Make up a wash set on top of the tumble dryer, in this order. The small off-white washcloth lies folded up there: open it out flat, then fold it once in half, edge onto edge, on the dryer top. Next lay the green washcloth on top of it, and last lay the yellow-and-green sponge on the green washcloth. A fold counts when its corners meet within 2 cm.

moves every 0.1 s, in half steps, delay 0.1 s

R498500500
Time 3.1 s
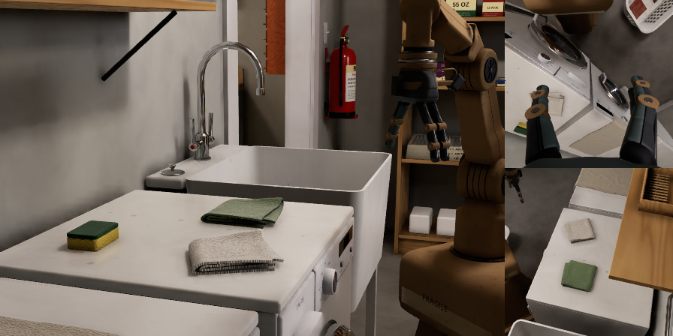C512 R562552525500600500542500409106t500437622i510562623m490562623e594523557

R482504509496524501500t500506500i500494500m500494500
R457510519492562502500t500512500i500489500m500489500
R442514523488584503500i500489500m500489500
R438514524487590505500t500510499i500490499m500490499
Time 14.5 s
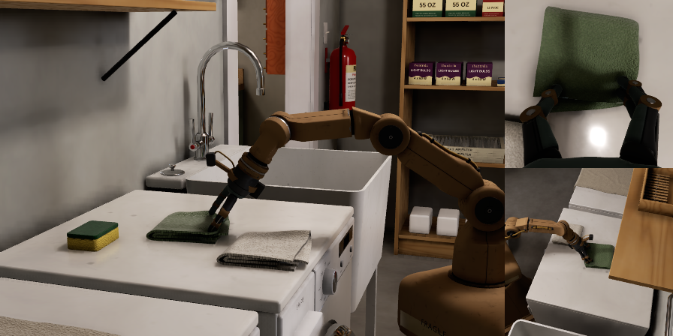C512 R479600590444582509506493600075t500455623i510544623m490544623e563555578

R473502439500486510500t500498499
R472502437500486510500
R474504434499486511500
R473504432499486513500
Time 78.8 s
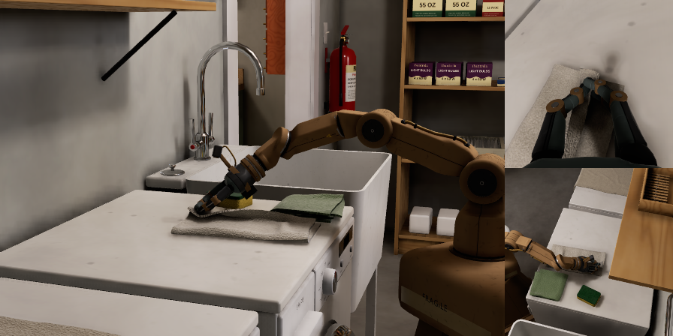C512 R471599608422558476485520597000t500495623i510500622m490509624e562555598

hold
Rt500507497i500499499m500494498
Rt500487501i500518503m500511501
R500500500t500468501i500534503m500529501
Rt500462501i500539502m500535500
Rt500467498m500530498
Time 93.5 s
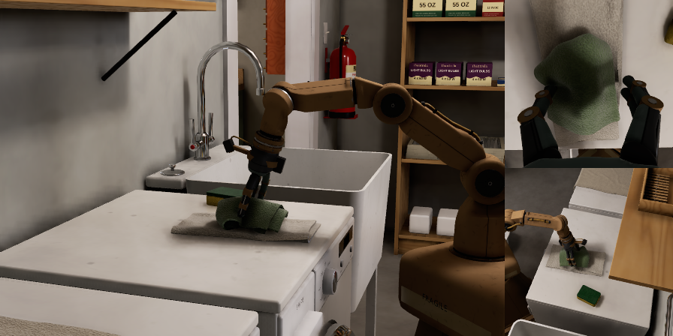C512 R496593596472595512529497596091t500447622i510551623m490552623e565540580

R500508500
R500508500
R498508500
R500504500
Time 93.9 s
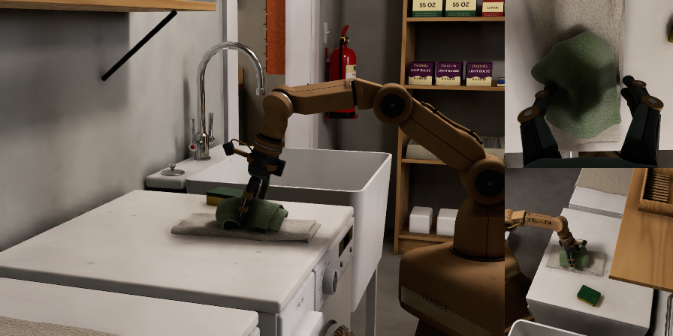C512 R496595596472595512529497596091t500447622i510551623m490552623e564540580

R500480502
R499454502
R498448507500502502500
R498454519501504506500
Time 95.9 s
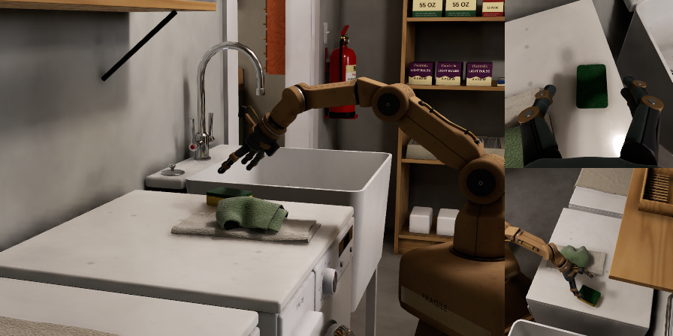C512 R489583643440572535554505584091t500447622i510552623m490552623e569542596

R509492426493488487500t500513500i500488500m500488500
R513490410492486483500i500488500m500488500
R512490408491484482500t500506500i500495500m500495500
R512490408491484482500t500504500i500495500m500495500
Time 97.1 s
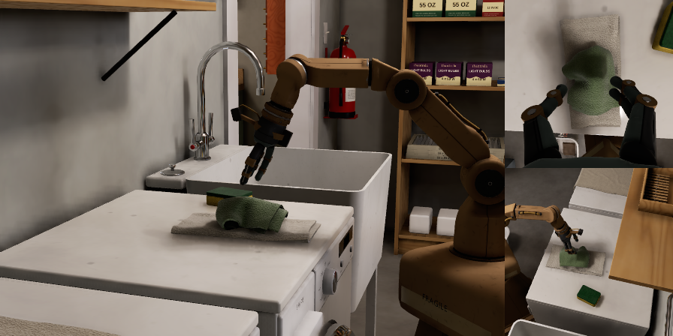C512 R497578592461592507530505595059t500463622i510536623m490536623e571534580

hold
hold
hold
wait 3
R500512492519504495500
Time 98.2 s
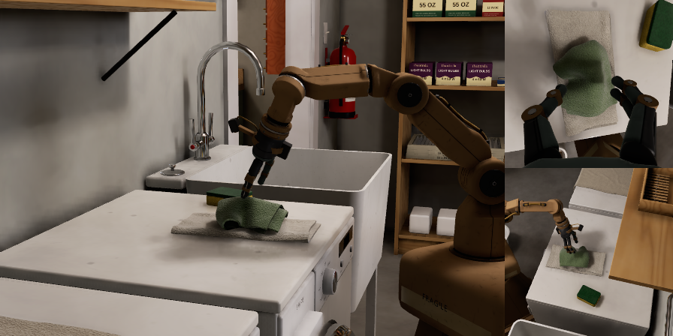C512 R498583589469589534535477591060t500462622i510537623m490537623e569535573

R502526483543510491500
R500530490529508493500
R497532495513504495500
R498532499505502495500
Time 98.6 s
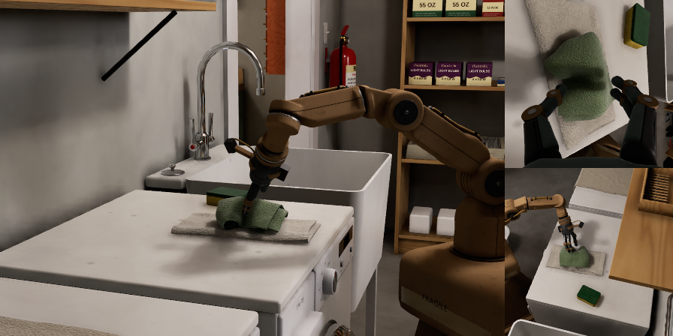C512 R498589586477578558539452579060t500462622i510537623m490537623e564541564

R496530501
R488520503501500504500
R480510503503500512500
R476502504502500516500
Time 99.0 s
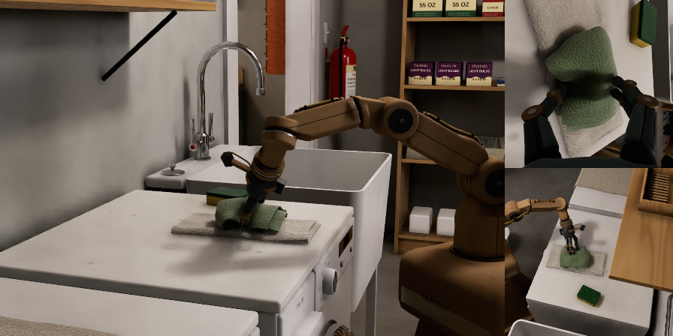C512 R496594586477576560540451577060t500462622i510537623m490537623e562545563

R476502502500500516500
R476502502502500516500
R473502500502500516500
R473502500500500516500
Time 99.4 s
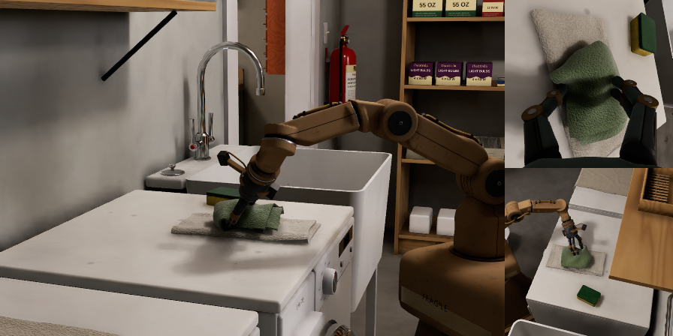C512 R491594587468572562546455577060t500462622i510537623m490537623e561546563

R475502498500498516500
R475502498502498516500
R477502497501500514500
R485502499500500508500
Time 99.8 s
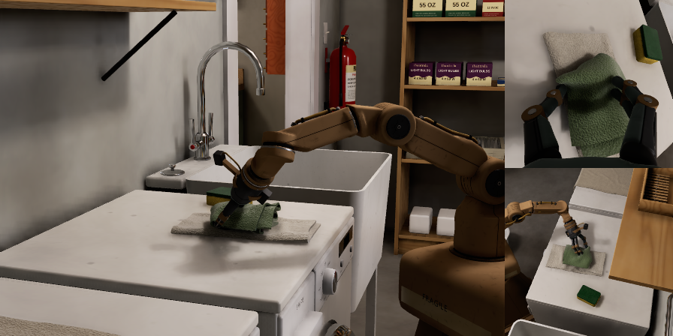C512 R485595586459567562551460577060t500462622i510537623m490537623e560548562

R494500501
Rm500500501
hold
Rm500499501
hold
R500498500
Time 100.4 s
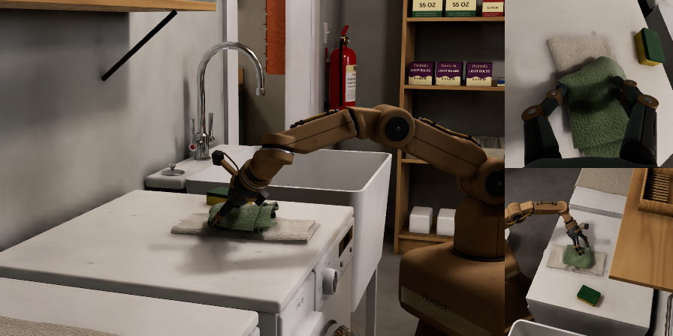C512 R484595586458566562552462577061t500462622i510537623m490537624e560549562

R501484494m500499500
R505468488
R514452488
R521446493502496500500
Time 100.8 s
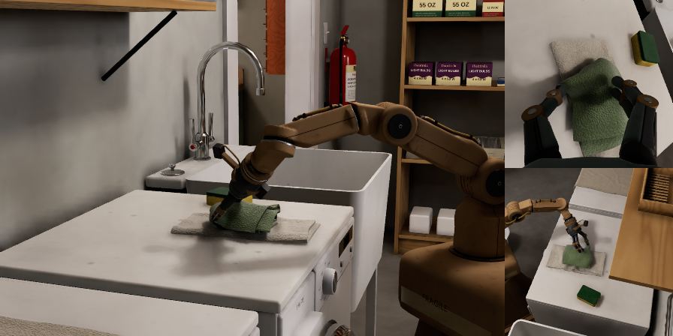C512 R485590584458566562551462577060t500462622i510537623m490537624e560547562

R531456499504482491500
R539474501508464482500
R542488502510448473500
R542498502511438469500
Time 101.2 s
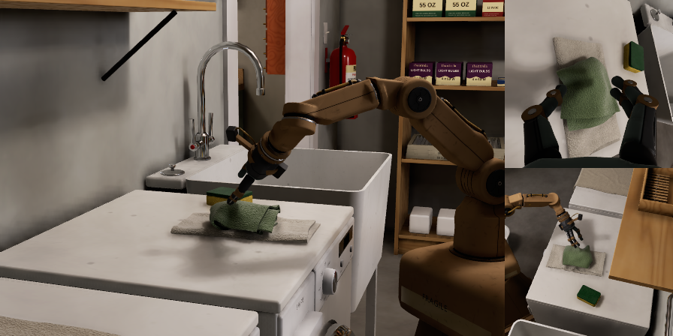C512 R493581583452568556532454583060t500462622i510537623m490537624e569536563

R542504502512436466500
R544504504514436466500
R544504504514436466500
R542504502512436466500
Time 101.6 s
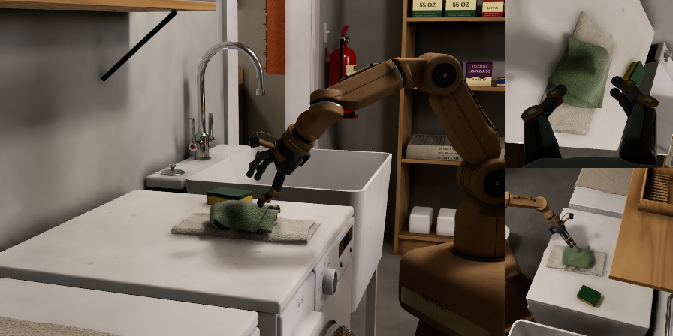C512 R502582583447576538477444580060t500462622i510537623m490537624e582525569

R542504502512434464500
R542504502514434464500
R539504501514434466500
R535504500513438468500
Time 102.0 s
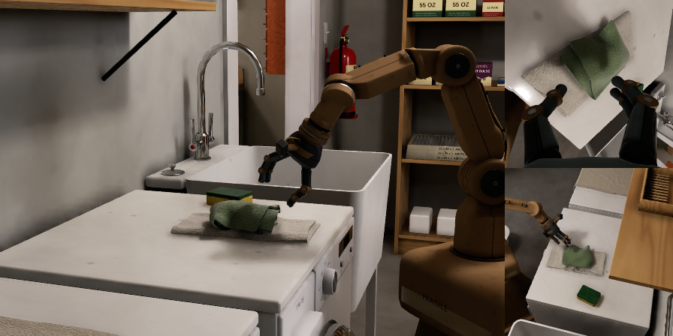C512 R511582583452585522435449556060t500462622i510537623m490537624e589522572

R523502501507462480500
R506502501502486491500
hold
hold
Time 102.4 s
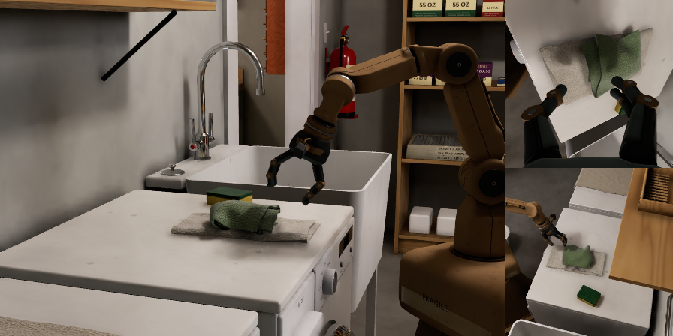C512 R516583583460591514415458530060t500462622i510537623m490537624e591521574

R492510518t500503500i500497500m500498499
R486520536500500502500t500508500i500491500m500492499
R481524542501500504500t500503500i500497501m500498500
R481524542t500514498i500489499m500490499
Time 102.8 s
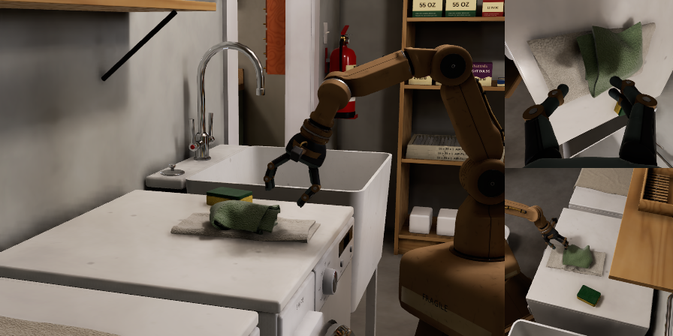C512 R514586588459590514415457530052t500466622i510532623m490533623e589522575

R483524539502500501500t500503500i500497500m500497500
R484526537503500503500t500505500i500495500m500495500
R488526528t500507499i500494499m500494499
R494528516t500518495i500486497m500486497
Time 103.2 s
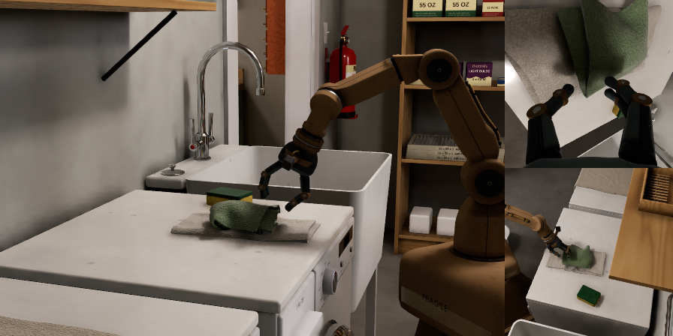C512 R511591596457589515416455530041t500472622i510527623m490528623e585524578

R496530507t500502500i500498500m500498500
R497528503t500494501i500504501m500503501
R500518500i500507502
hold
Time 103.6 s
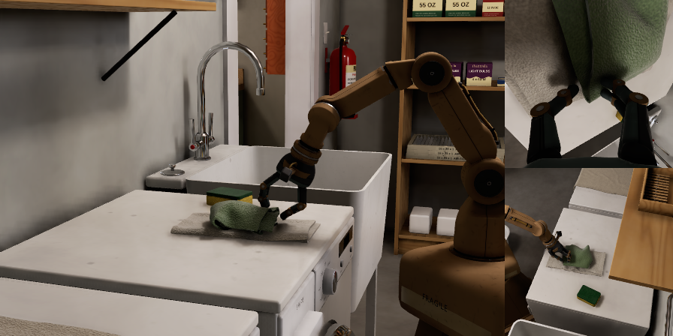C512 R510597597457589515416455530032t500477621i510523623m490524623e582525579

hold
hold
R494502501t500502500i500497500m500498500
R489504505t500504500i500495500m500495500
R489502505i500495500
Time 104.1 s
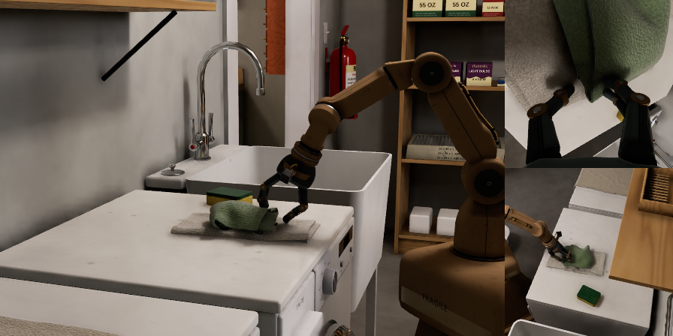C512 R510598597457589515416455530038t500473622i510525623m490526623e582526579

R488500503t500504500i500495500m500495500
R488496503t500504500i500495500m500495500
R491494504t500504500i500495500
R491494504t500504500i500495500m500496500
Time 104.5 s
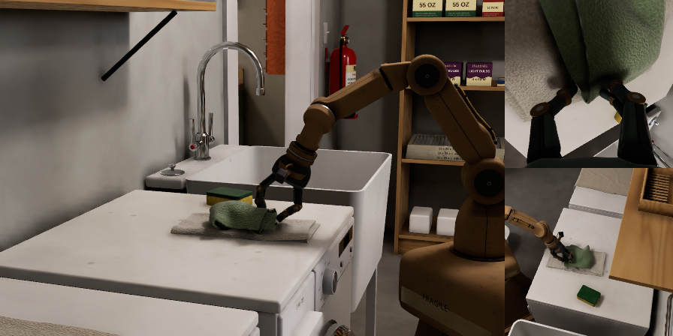C512 R508597598457589515416455530027t500478622i510519623m490520623e580527579

R491494504t500504500i500495500m500496500
R490492502t500504500i500495500m500496500
R490492502t500504500i500495500m500496500
R492492502t500504500i500495500m500496500
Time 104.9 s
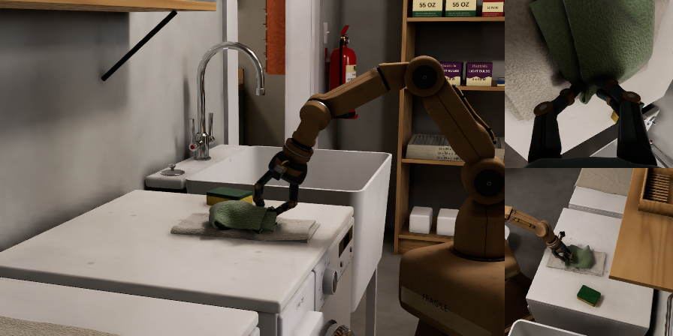C512 R506596599457589515416455530019t500482622i510514623m490516623e579527580

R495494503t500504500i500495500m500496500
Rt500504500i500495500m500496500
R498500500t500504500i500495500m500495500
Rt500504500i500495500
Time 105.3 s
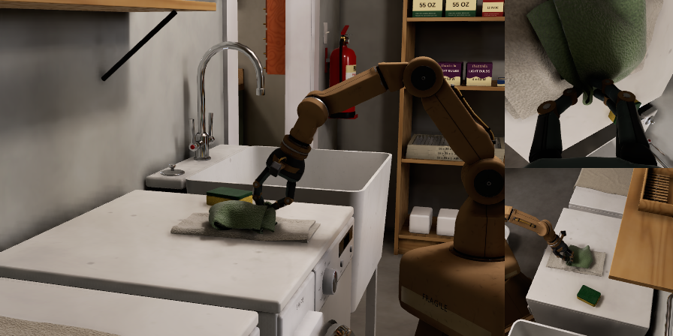C512 R505595599457589515416455530009t500487622i510508623m490512623e578528580

R498498500t500504500i500494500m500495500
R494488501t500505500i500494499m500495500
R491476504t500506500i500493499m500495500
R491472504t500502499m500494499
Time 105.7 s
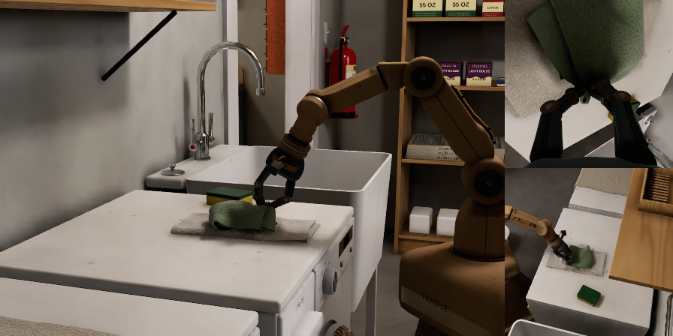C512 R505594599457589515416455530004t500488623i510506624m490508623e578528580

R490470502m500493499
R490470502m500492499
R491474504t500505499m500497499
R495484503t500509497i500493496m500496497
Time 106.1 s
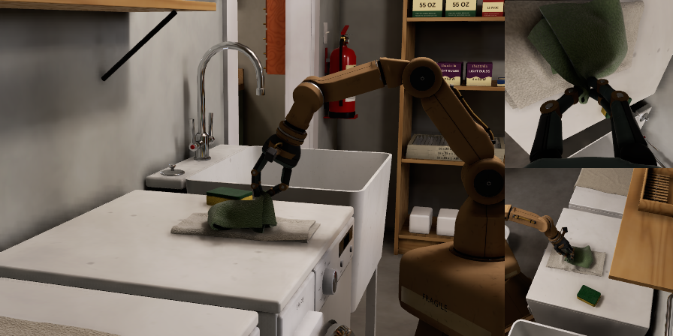C512 R503587600457589515416455530003t500487623i510504625m490505624e578528580

Rt500513495i500490495m500494496
Rt500514494i500489494m500492495
hold
R496498501i500489495m500492496
R483482504498500500500
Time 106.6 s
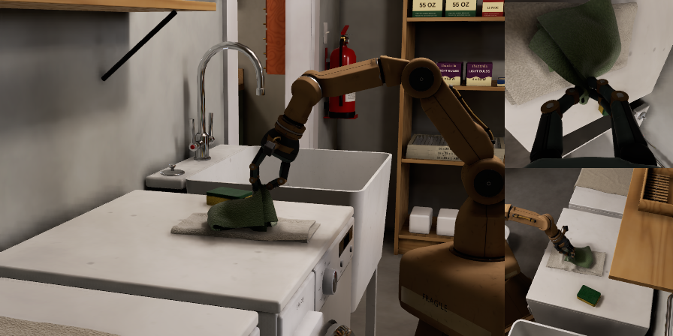C512 R502585600457589515416455530001t500488623i510503624m490504623e578528580

R471466509496500501500
R468460512494500501500
R470460512495498503500
R473456509500498508500
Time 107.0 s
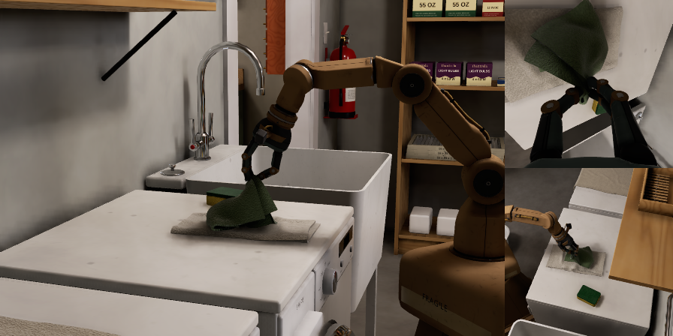C512 R497578602457589513416455531001t500488623i510503625m490505623e573532582

R475452506504500516500
R477452506505500519500
R481454505505500519500
R488470503503500512500
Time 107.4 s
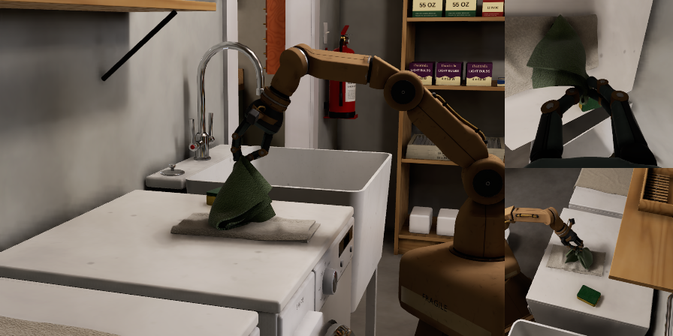C512 R492568603448585513421447530001t500489623i510504625m490505623e571534583

hold
R498500500500500502500
hold
hold
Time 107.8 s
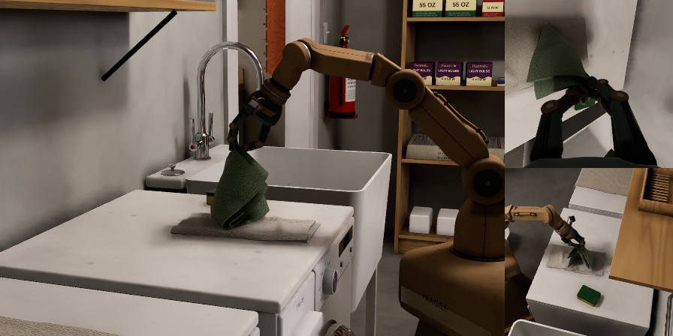C512 R490564604444581514424442529001t500489623i510504625m490505623e571533583

hold
hold
hold
hold
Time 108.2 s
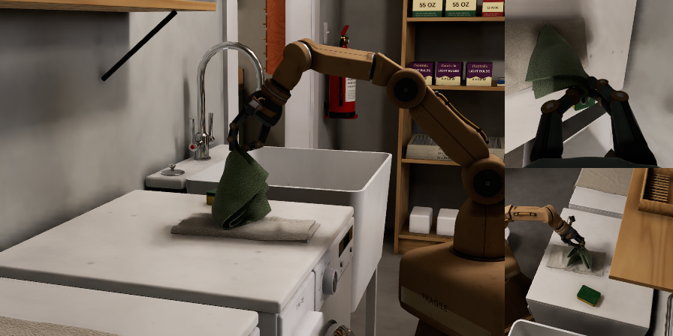C512 R490564604444581515424442529001t500489623i510504625m490505623e572533583

hold
hold
R491488482489510507500
R482478461479520514500
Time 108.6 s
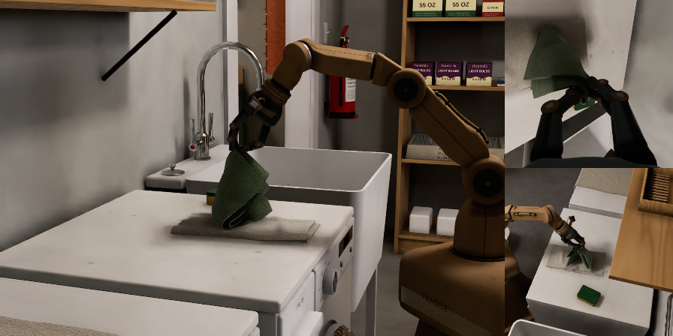C512 R490564604444581515424442529001t500489623i510504625m490505623e572533583

R479478449475524516500
R479482448473524515500
R478488446468526514500
R480496445464528511500
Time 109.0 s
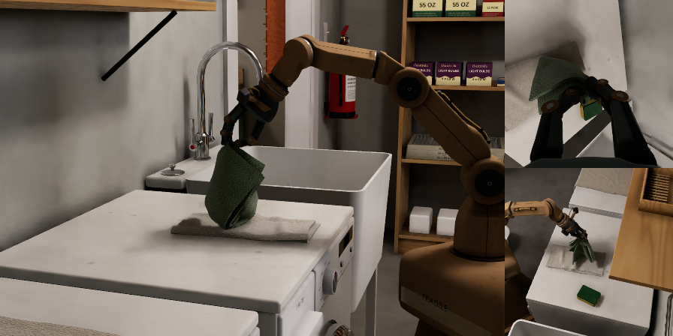C512 R487560595438578511435441548001t500489623i510504625m490505623e572533579

R483502449463528509500
R484506450465528509500
R487512454470522505500
R488518458477514499500
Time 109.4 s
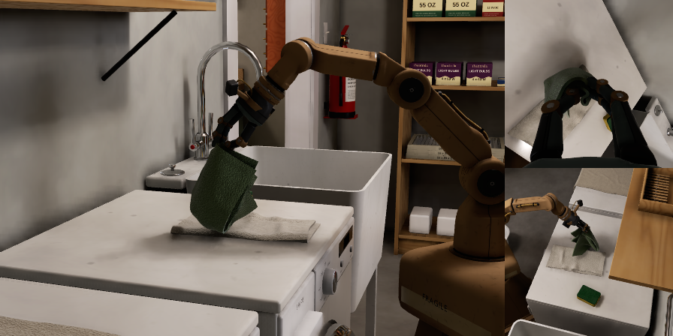C512 R482560582433574505455455577000t500489623i510503625m490504623e571533576

R489522464481512497500
R492522469483512496500
R496514483
hold
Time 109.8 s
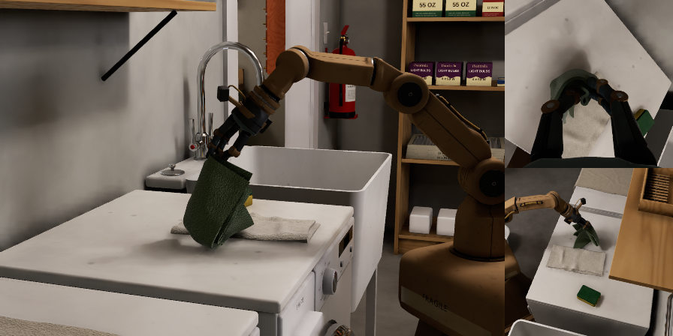C512 R480564573435576500463468587000t500489623i510503625m490504623e569535573

hold
hold
R500500502
hold
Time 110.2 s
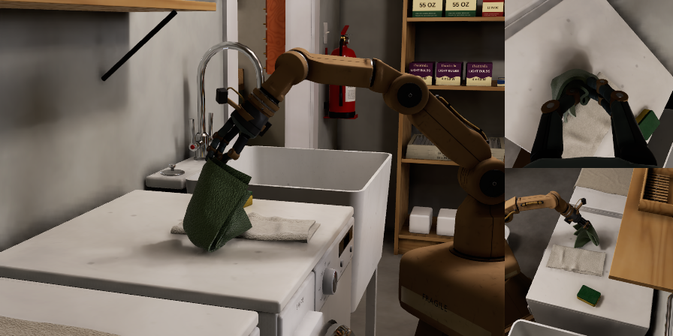C512 R480565572435576500464469588000t500489623i510503625m490504623e569535573

hold
hold
hold
hold
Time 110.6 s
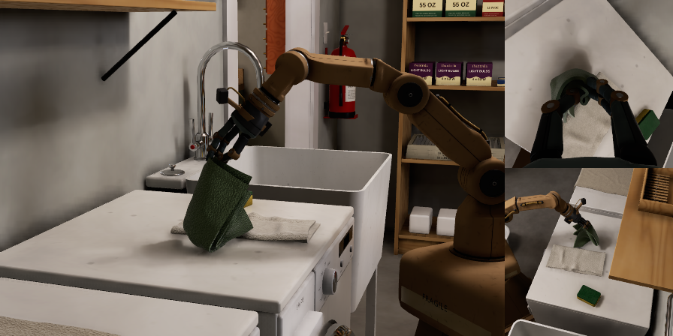C512 R480565572435576500464469588000t500489623i510503625m490504623e569535573

hold
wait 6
R507482504
R515464511
R524464515498496500500
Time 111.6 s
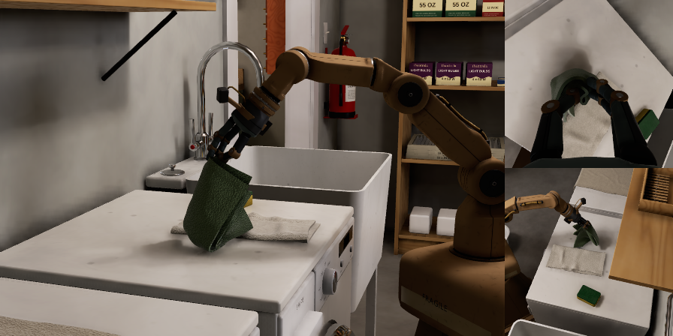C512 R481563573435576500464469588000t500489623i510503625m490504623e569534573

R533474519498492499500
R543482524500484500500
R550490527502478500500
R552496528500478500500
